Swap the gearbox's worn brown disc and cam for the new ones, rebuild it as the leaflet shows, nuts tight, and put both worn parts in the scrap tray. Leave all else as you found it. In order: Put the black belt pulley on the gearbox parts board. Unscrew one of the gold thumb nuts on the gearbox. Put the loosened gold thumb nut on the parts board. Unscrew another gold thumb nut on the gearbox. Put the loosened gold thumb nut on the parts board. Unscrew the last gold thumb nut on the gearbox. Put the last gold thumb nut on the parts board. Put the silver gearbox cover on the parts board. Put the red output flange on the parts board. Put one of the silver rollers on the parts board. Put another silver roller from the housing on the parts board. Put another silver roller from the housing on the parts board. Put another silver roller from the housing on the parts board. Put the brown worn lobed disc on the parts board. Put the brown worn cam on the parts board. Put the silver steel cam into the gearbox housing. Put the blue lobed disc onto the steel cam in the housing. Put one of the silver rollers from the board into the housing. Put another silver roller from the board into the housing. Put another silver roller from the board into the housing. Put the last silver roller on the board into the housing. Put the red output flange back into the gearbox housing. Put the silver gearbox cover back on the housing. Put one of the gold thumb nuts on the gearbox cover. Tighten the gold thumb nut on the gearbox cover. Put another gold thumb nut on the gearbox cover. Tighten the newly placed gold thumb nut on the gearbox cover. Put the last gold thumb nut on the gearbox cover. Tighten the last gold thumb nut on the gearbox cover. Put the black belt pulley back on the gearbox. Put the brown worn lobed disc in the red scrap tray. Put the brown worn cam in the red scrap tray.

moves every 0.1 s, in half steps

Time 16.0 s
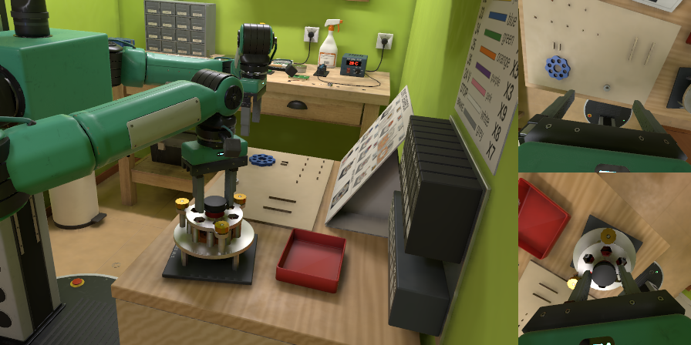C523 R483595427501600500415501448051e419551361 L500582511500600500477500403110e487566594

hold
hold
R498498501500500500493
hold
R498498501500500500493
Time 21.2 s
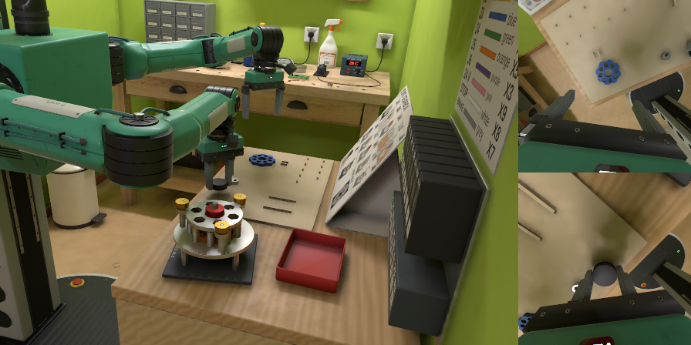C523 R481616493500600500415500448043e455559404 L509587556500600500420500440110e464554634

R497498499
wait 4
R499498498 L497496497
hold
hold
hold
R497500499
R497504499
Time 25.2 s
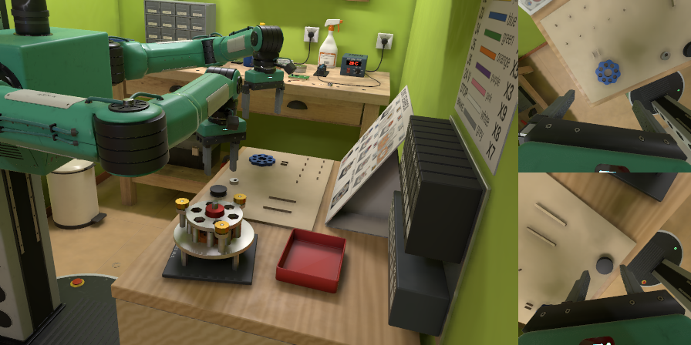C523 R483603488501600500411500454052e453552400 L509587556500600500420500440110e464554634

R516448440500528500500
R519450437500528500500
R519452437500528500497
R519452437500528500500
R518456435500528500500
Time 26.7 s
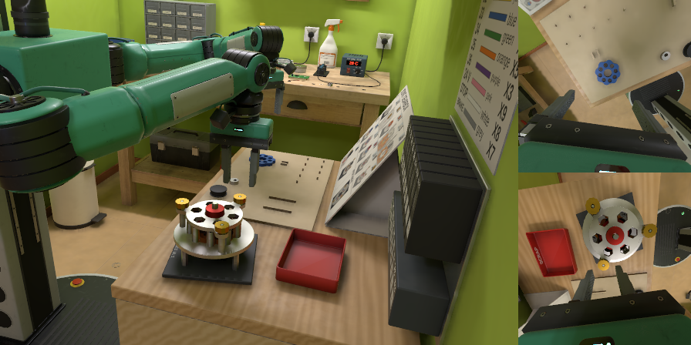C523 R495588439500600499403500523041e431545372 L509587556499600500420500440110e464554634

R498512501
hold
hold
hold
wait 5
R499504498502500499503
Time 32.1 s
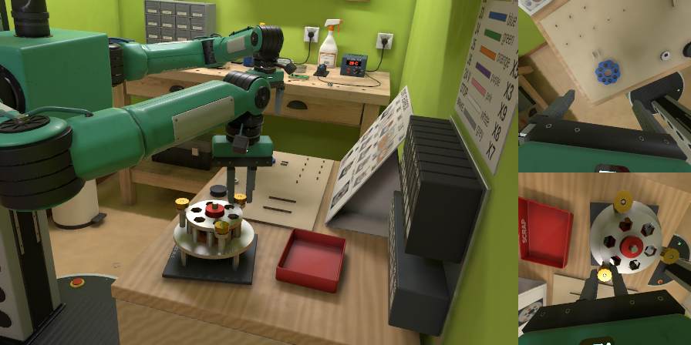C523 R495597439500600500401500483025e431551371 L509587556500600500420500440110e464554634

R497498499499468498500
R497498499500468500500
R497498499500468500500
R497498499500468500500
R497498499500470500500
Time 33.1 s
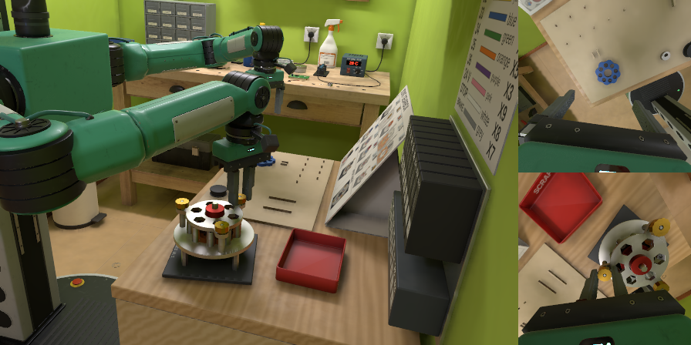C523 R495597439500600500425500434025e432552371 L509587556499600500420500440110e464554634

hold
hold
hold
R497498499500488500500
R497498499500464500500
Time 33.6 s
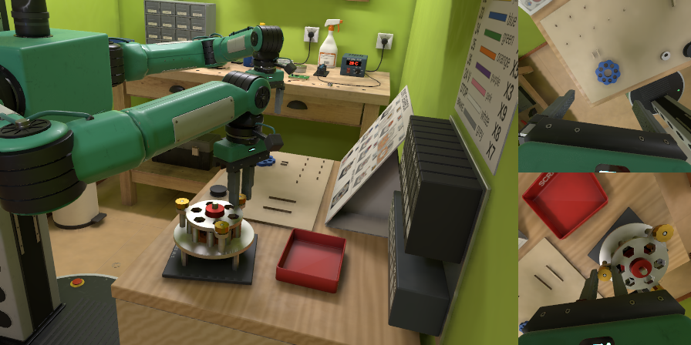C523 R495597439500600500433500425025e432552371 L509587556500600500420500440110e464554634

R497498499500444500500
R497498499500438500500
R497498499500436500500
R497498499500436500500
R497498499500438500500
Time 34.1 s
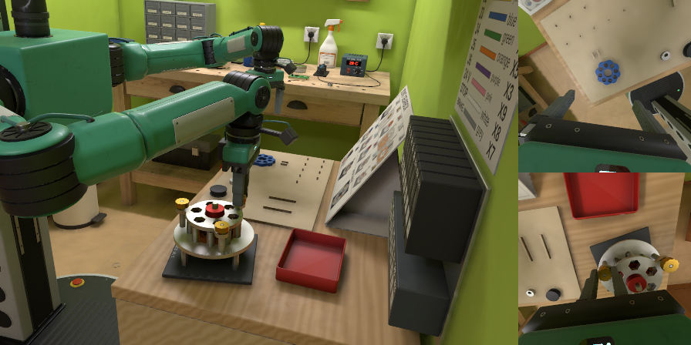C523 R495597439500600500477500403025e432553371 L509587556499600500420500440110e464554634

R497498499500438500500
R497498499500436500500
R497498499500448500500
R497498499500472500500
hold
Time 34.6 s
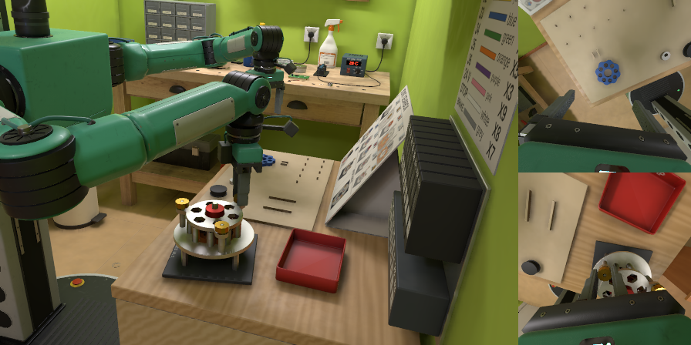C523 R495597439500600500528500404025e432554372 L509587556500600500420500440110e464554634

hold
hold
hold
R497496499
hold
hold
R497494499
hold
R497498499
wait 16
R497498499500500500514
hold
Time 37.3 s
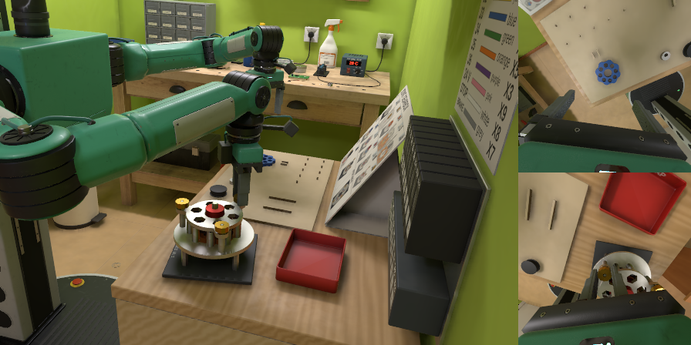C523 R495597439500600500529500404033e432554372 L509587556500600500420500440110e464554634

hold
hold
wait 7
R498498501500512500500
R498498501500536500500
R497498499500556500500
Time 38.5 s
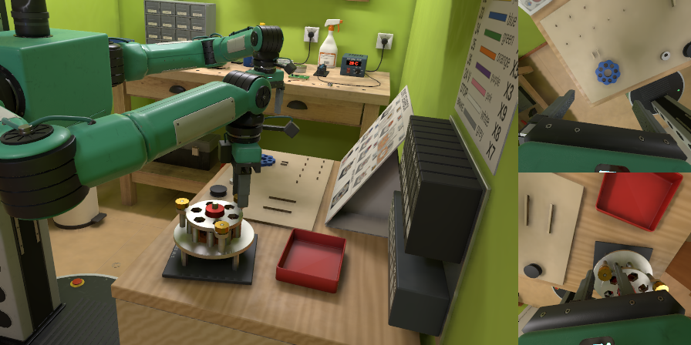C523 R495597439500600500517500402039e432554372 L509587556500600500420500440110e464554634

R497498499500562500500
R497500499500562500500
R498500501500562500500
R497498499500564500500
R496498499500564500500
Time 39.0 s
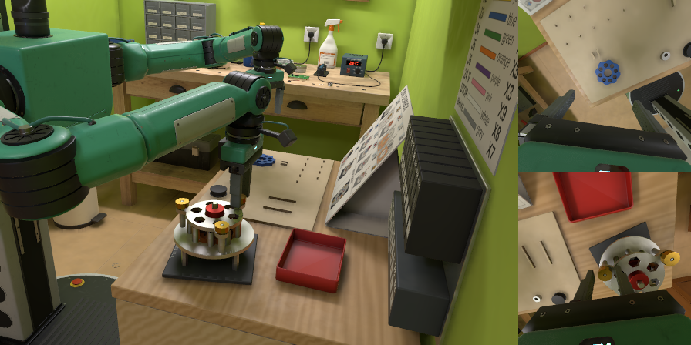C523 R495597439499600500461500408039e432554372 L509587556500600500420500440110e464554634

R496498499500564500500
R497498499500562500500
R499498498500562500500
R498498501501564497500
R498498501501564497500
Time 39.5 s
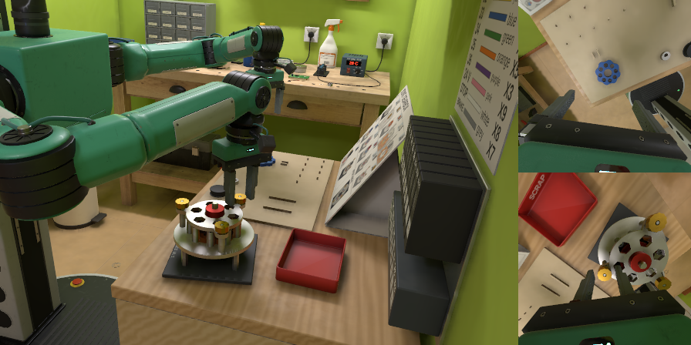C523 R495597439500600501417500445039e432554371 L509587556499600500420500440110e464554634

R497498499500562500500
R497498499501562502500
R497498499500564500500
R499500498500564500500
R497498499500562500500
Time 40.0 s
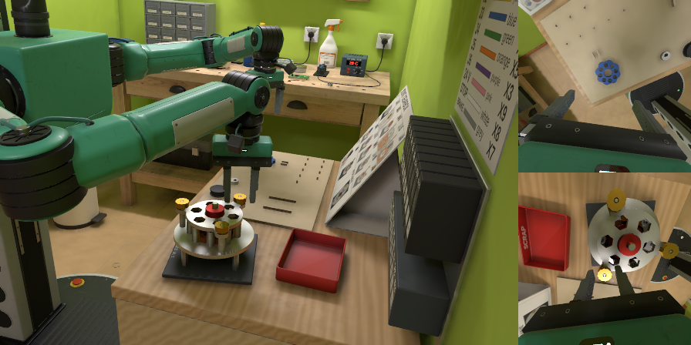C523 R495597439500600501400500500039e432554371 L509587556500600500420500440110e464554634

R498498501500562500500
R498498501500564500500
R498498501500564500500
R497498499500562500500
R497498499500562500500
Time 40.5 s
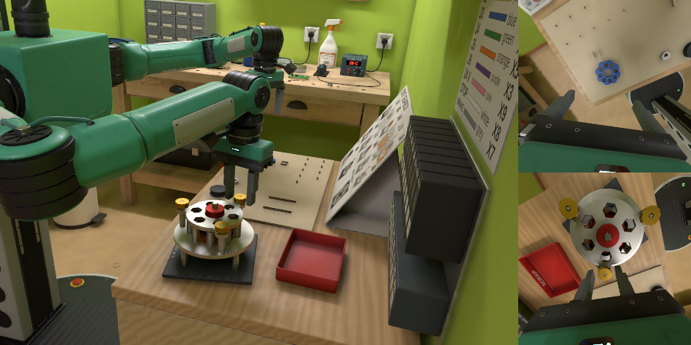C523 R495597439500600501416500555039e432554371 L509587556500600500420500440110e464554634

R497500499500564500500
R498500501500564500500
R498498501500562500500
R497498499500562500500
R497498499500552500500
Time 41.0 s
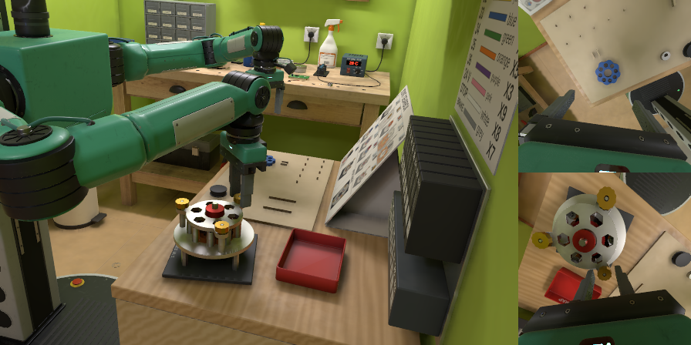C523 R495597439500600501460499592039e432554371 L509587556500600500420500440110e464554634

R497498499500528500500
R498498501
hold
hold
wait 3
R497498499499500498494
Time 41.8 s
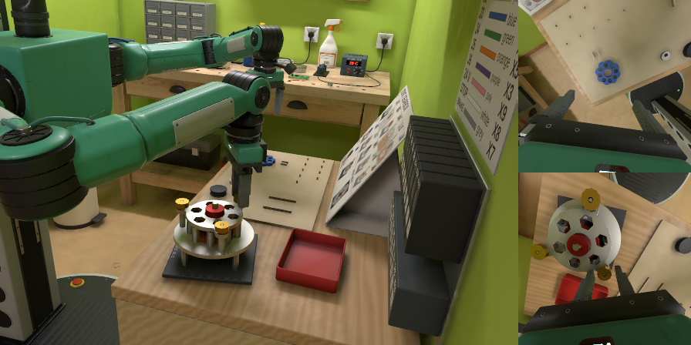C523 R495597439500600501471499596039e432554371 L509587556500600500420500440110e464554634

hold
R497498499500500500494
hold
R498500501500500500494
hold
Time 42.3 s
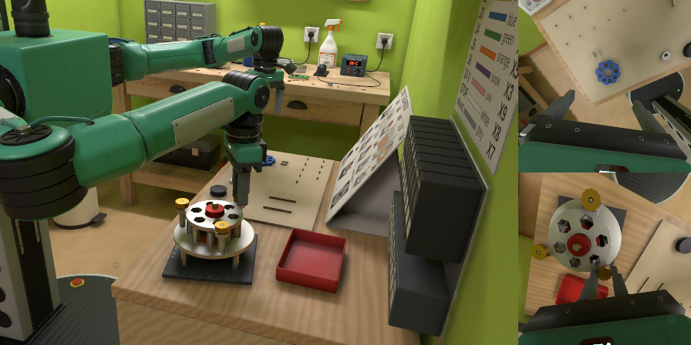C523 R495597439500600500472500596025e432554371 L509587556500600500420500440110e464554634

hold
hold
R497498499500500500494
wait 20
R497498499500484500500
R497498499500454500500
R498498501500428500500
R498498501500420500500
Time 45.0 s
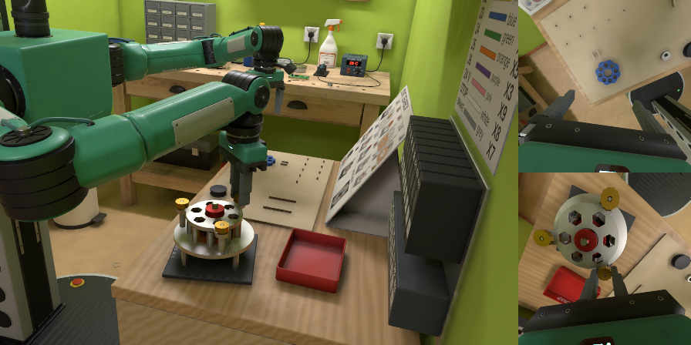C523 R495597439500600500445500583025e432554371 L509587556500600500420500440110e464554634

R498498501500418500500
R497498499500418500500
R497498499500418500500
R497498499500420500500
R497498499500418500500
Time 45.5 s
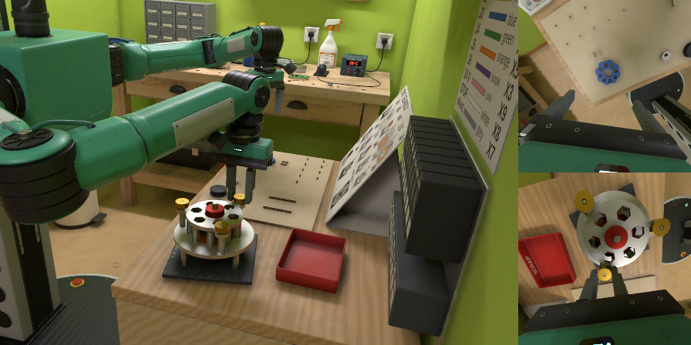C523 R495597439500600500405500531025e432555372 L509587556500600500420500440110e464554634

R497498499500418500500
R497498499500418500500
R497498499500418500500
R497498499500418500500
R497498499500420500500
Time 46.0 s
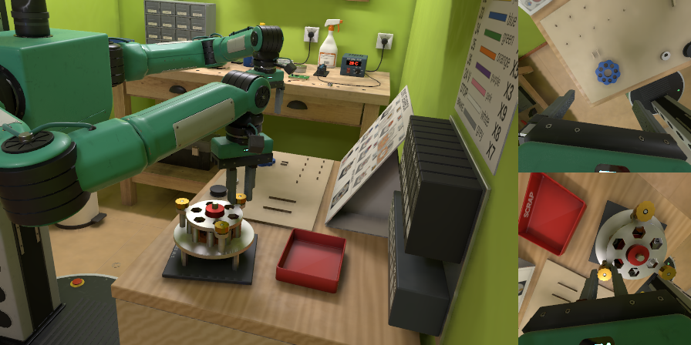C523 R495597439500600500413500451025e432556372 L509587556500600500420500440110e464554634

R497498499500420500500
R497498499500418500500
R497498499500418500500
R497498499500418500500
R497498499500418500500
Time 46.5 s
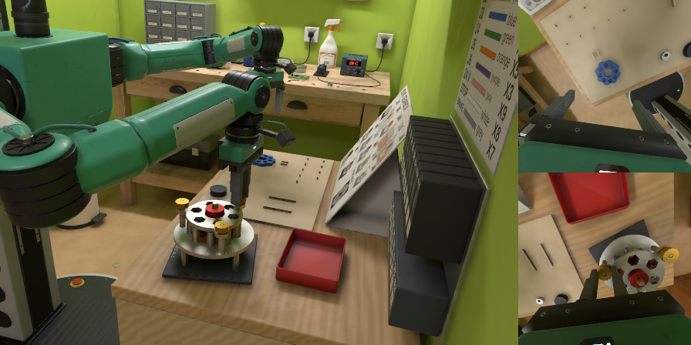C523 R495597439500600500469500405025e432557372 L509587556500600500420500440110e464554634

R497498499500418500500
R497498499500418500500
R497498499500434500500
R497498499500466500500
hold
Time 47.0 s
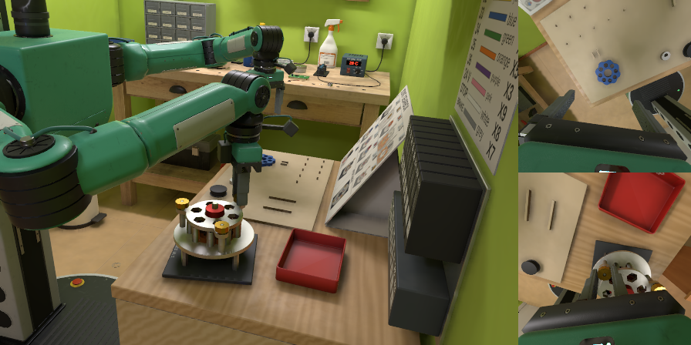C523 R495597439500600500528500404025e432557372 L509587556500600500420500440110e464554634

hold
R497498499500500500500
hold
hold
R497496499
hold
R497494499
hold
R497498499
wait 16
R497498499500500500515
R497498499500500500514
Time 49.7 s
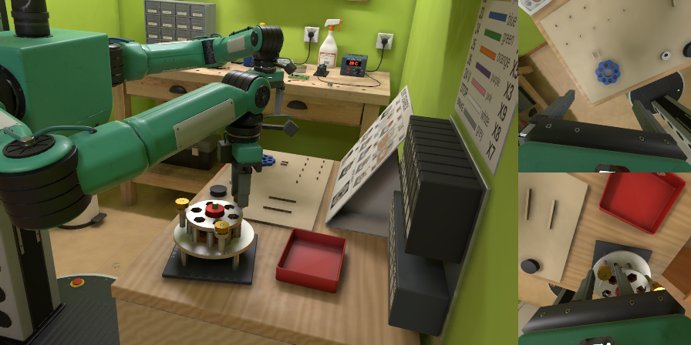C523 R495597439500600500529500404040e432557372 L509587556500600500420500440110e464554634

hold
hold
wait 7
R498498501500508500500
R498498501500530500500
R497498499500552500500
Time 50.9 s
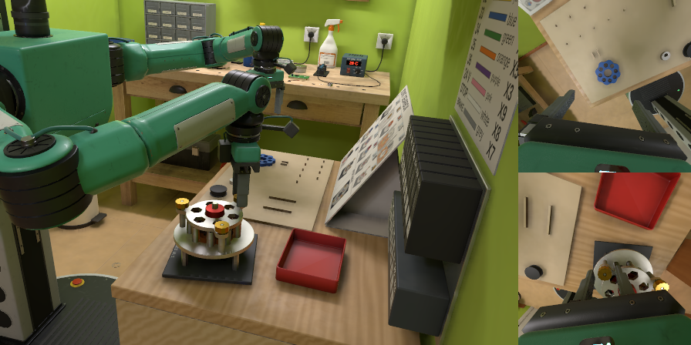C523 R495597439499600500514500401039e433557372 L509587556500600500420500440110e464554634

R497498499500562500500
R497500499500564500500
R498500501500564500500
R498498501500564500500
R497498499500562500500
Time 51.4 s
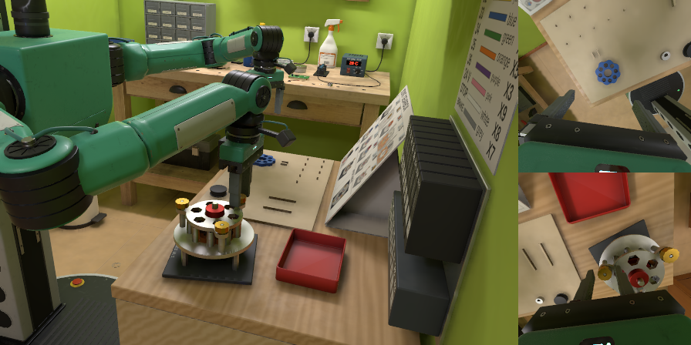C523 R495597439499600500457500410039e433557372 L509587556500600500420500440110e464554634

R497498499500562500500
R497498499500564500500
R497498499500564500500
R497498499500562500500
R497498499501562497500
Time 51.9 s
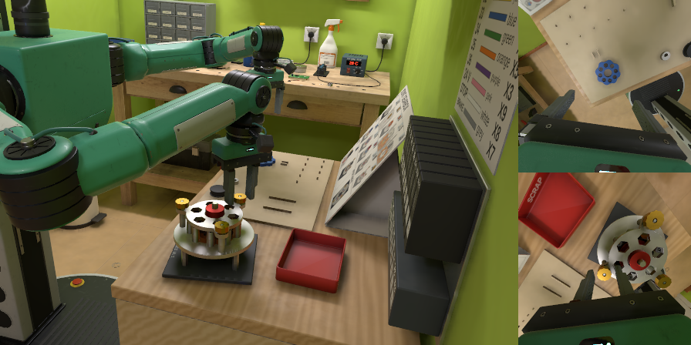C523 R495597439499600500415499448039e432558372 L509587556500600500420500440110e464554634

R498500501499564498500
R498500501500564500500
R500498500500562500500
R499498498502562499500
R497498499500564500500
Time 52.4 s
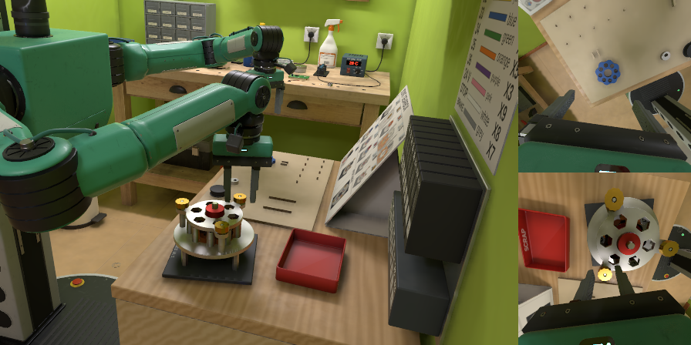C523 R495597439500600501400500503039e432558372 L509587556500600500420500440110e464554634

R497498499500564500500
R498498501500562500500
R498498501500562500500
R497498499500562500500
R497498499500564500500
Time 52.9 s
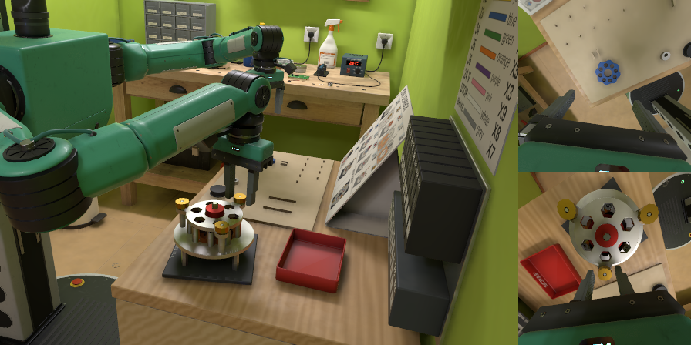C523 R495597439500600501418500557039e432558372 L509587556500600500420500440110e464554634

R497498499500564500500
R498498501500562500500
R498498501500562500500
R496500499500564500500
R496500499500556500500
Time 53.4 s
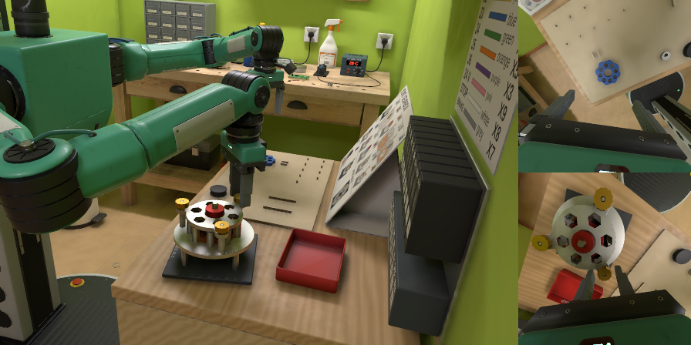C523 R495597439500600501463499593039e432558372 L509587556500600500420500440110e464554634

R497498499500532500500
hold
hold
R498498501
hold
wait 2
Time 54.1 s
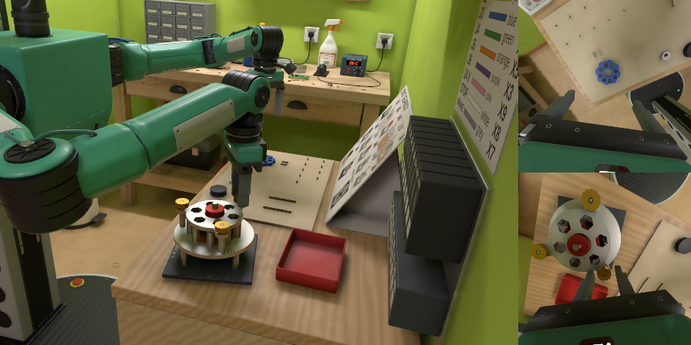C523 R495597439500600501471499596039e432559372 L509587556500600500420500440110e464554634

R497498499499500498494
hold
R497500499500500500494
hold
R498498501502500499494
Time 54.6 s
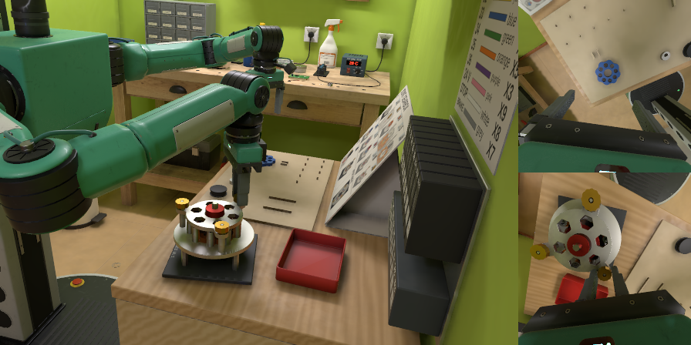C523 R495597439500600500471500596025e432559372 L509587556500600500420500440110e464554634

hold
R498498501
R498498501500500500500
R498498501500500500494
hold
hold
hold
hold
R497498499
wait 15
R497498499500490500500
R497498499500460500500
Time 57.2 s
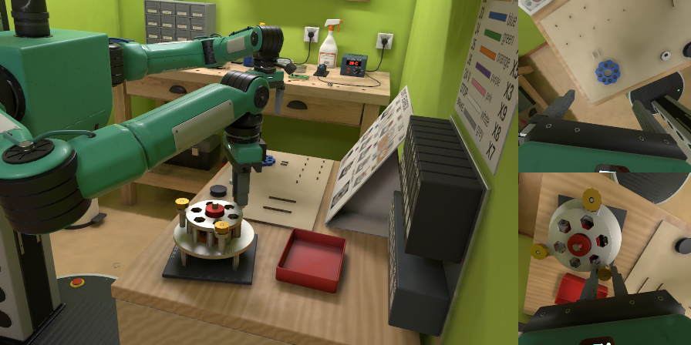C523 R495597439501600501469500595025e432559372 L509587556500600500420500440110e464554634

R497498499500432500500
R497498499500420500500
R497498499500420500500
R497498499500420500500
R497498499500418500500
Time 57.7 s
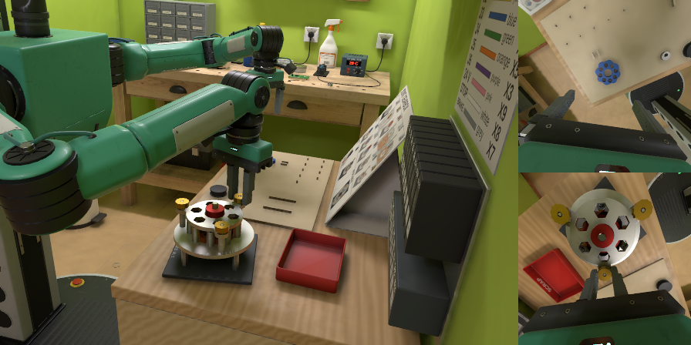C523 R495597439500600501416500554025e432559372 L509587556500600500420500440110e464554634

R497498499500418500500
R497498499499418498500
R497498499499418498500
R497498499500418500500
R497498499500418500500
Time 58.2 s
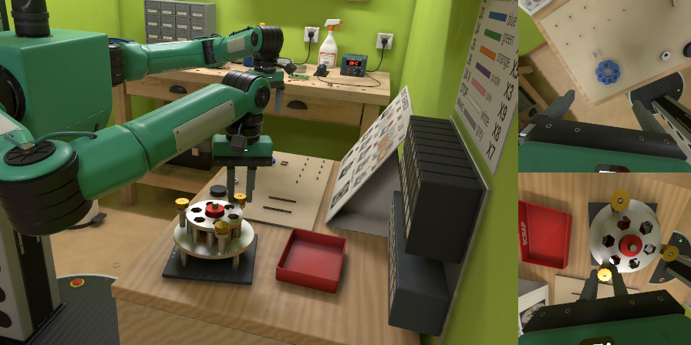C523 R495597439500600501402500482025e432559372 L509587556500600500420500440110e464554634

R497498499500418500500
R497498499500420500500
R497498499500420500500
R497498499500418500500
R497498499500418500500
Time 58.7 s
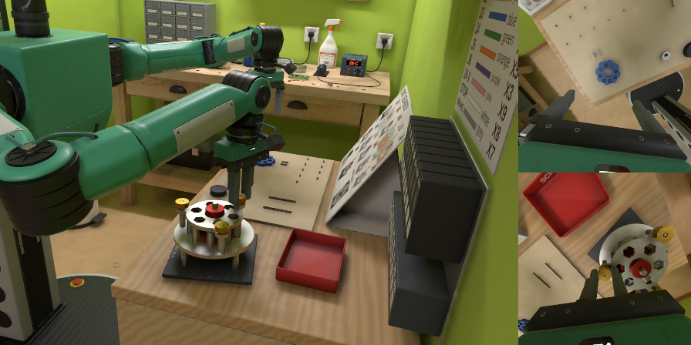C523 R495597439499600500440500420025e433559372 L509587556500600500420500440110e464554634

R497498499500418500500
R497498499500418500500
R497498499500418500500
R497498499500418500500
R498498501500428500500
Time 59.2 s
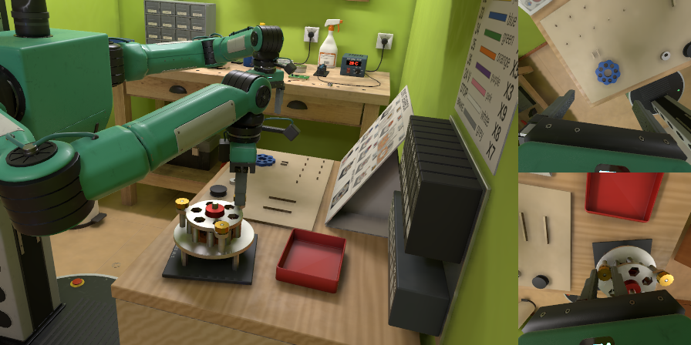C523 R495597439499600500511500401025e433560372 L509587556500600500420500440110e464554634

R498498501500458500500
hold
hold
hold
hold
hold
R497496499
hold
R497498499
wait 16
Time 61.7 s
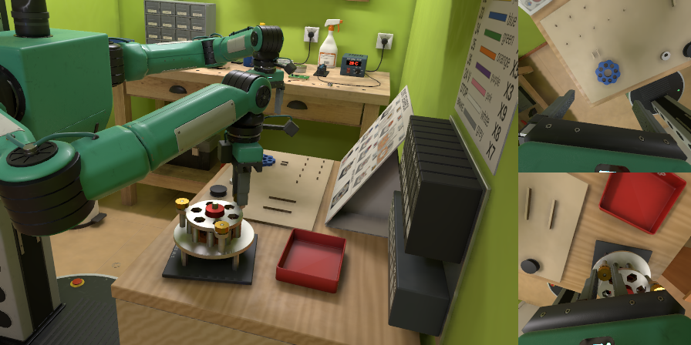C523 R495597439499600500529500404025e433560372 L509587556500600500420500440110e464554634

R497498499500500500514
hold
hold
hold
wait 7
R498498501500506500500
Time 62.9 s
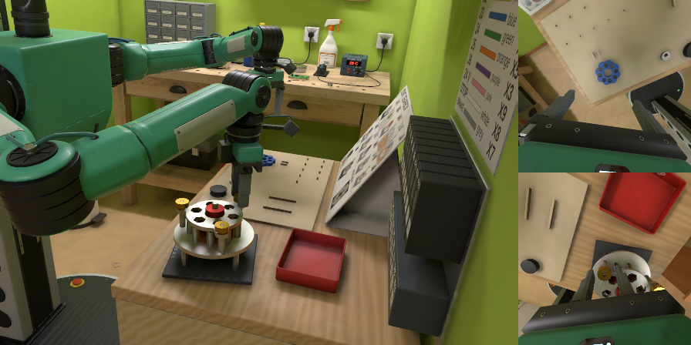C523 R495597439499600500528500404039e433560372 L509587556500600500420500440110e464554634

R498498501500528500500
R497498499500550500500
R497500499500562500500
R497500499500564500500
R498498501500564500500
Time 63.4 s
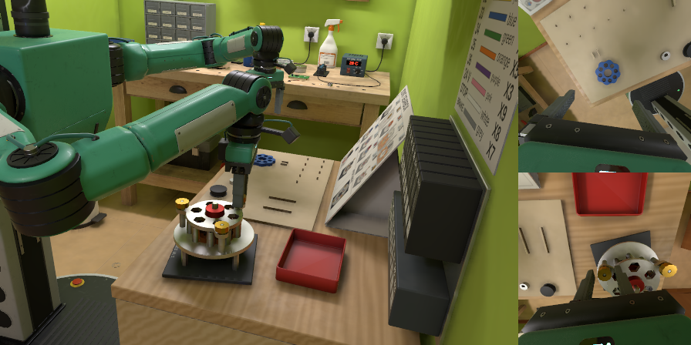C523 R495597439499600500481500402039e433560373 L509587556500600500420500440110e464554634

R498498501500562500500
R498498501500562500500
R497498499500564500500
R497498499502564499500
R497498499502562499500
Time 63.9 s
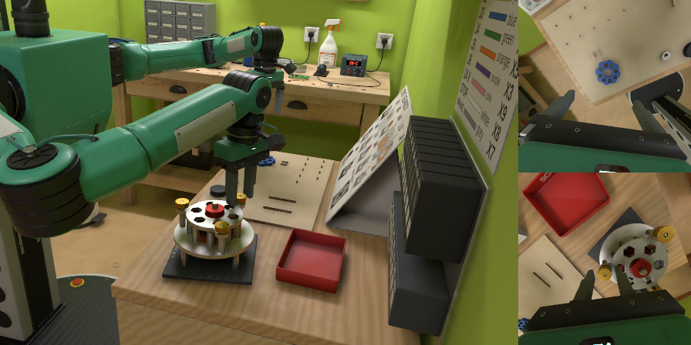C523 R495597439499600501430500429039e433560372 L509587556500600500420500440110e464554634

R497498499500562500500
R497500499500564500500
R498500501500564500500
R497498499500562500500
R497498499500562500500
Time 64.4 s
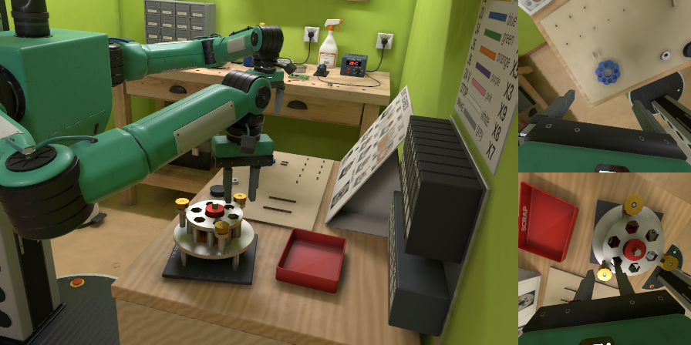C523 R495597439499600501404500473039e433561372 L509587556500600500420500440110e464554634

R497498499500564500500
R498498501500564500500
R498498501500562500500
R498500501500562500500
R497498499500564500500
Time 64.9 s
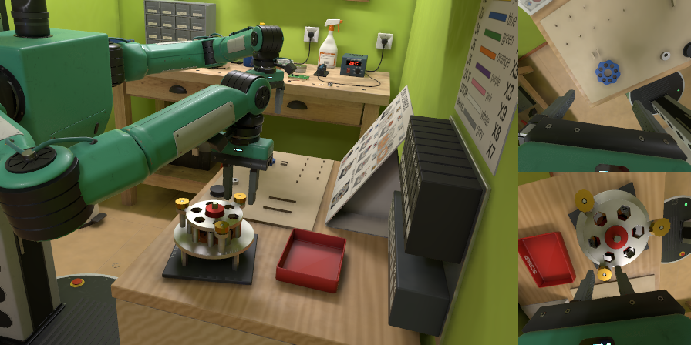C523 R495597439500600502407499536039e433561372 L509587556500600500420500440110e464554634

R497498499500564500500
R497498499500562500500
R497498499500562500500
R497498499500564500500
R497498499500564500500
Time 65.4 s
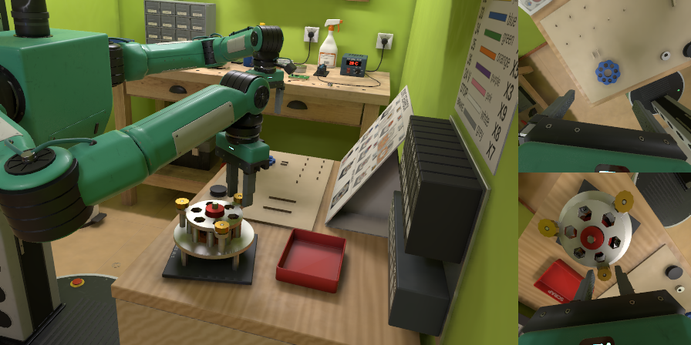C523 R495597439500600501442499582039e432562372 L509587556500600500420500440110e464554634

R498498501500562500500
R500498500500556500500
R500498500500534500500
R497498499500512500500
hold
